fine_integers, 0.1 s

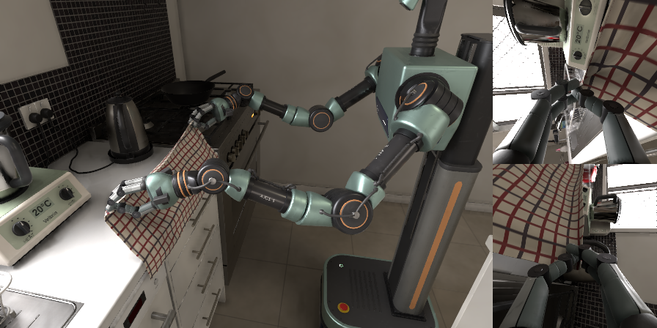R 770 45 1031, 63 73 -25, 17 19 97, 0, tips 0 0 143, 12 -5 144, -12 5 147. L 764 548 1032, 92 32 -23, -22 -8 -97, 0, tips 0 4 145, 12 -1 147, -12 -1 146. Camera 345 1008 1432, 20 -85 -49, -97 -22 -2
77004,4522,103095,7650,20604,15941,0,0,16,14329,1151,-473,14416,-1152,515,14744,76402,54775,103194,-15478,10905,-8646,0,0,350,14452,1152,-106,14699,-1151,-54,14606

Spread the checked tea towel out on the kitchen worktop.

80451,4450,101099,8693,20119,15125,2,0,2518,12526,1152,-2370,13179,-1151,-2116,13232,79757,54794,101264,-15693,10949,-8504,0,0,-2579,12393,1152,2408,13086,-1152,2257,13120
